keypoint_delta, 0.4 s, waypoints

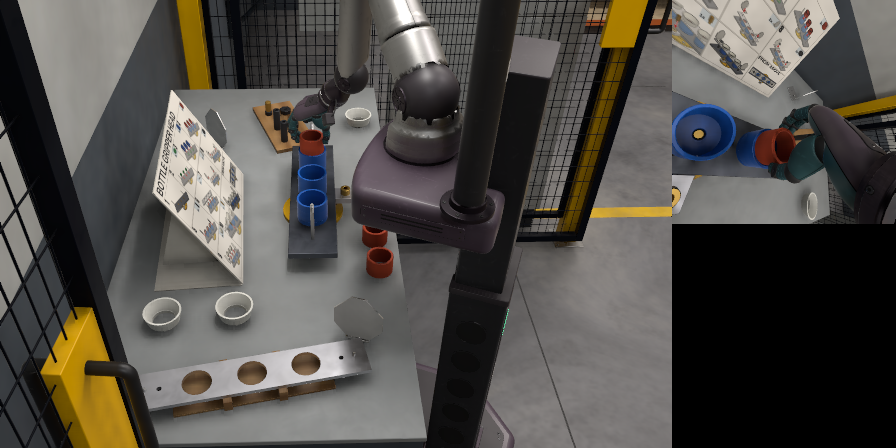R -59 880 1411, 9 96 27, -96 1 28, 53, tips 15 12 125, 24 81 125, 6 80 125, -10 43 56, -22 41 51. Base. Camera 1033, 0 63 77, 100 0 0

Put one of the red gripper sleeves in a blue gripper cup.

R500506501486500506514500498t501515498i499492499m500493498r500500499l501499501 B500500500
